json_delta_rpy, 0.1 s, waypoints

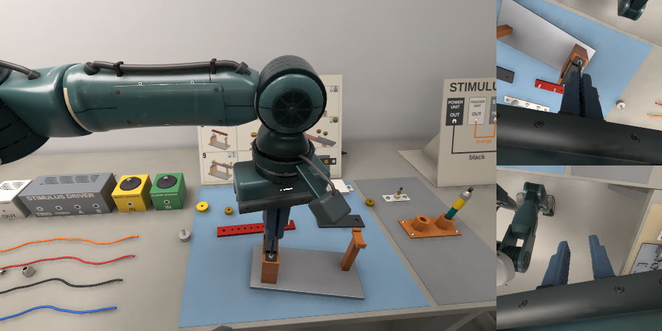R 179 -397 1081, -1 0 -100, 30 -95 0, 26. L 327 -69 1015, 0 0 -100, -10 100 0, 3. Base. Head -6 37. Camera 116 -9 1302, 79 -8 -60, -10 -100 0

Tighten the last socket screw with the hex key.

{"right": {"position": {"x": 0.1, "y": -0.2, "z": -1.0}, "rotation": {"roll": 0.0, "pitch": 0.0, "yaw": -0.6}}, "left": {"position": {"x": 0.2, "y": -0.5, "z": 2.2}, "rotation": {"roll": 0.1, "pitch": 0.2, "yaw": 25.4}, "grip": 0.00}, "base": {"forward": 0.1, "left": 0.3, "turn_left": 0.0}, "head": {"pan": -0.8, "tilt": 0.0}}
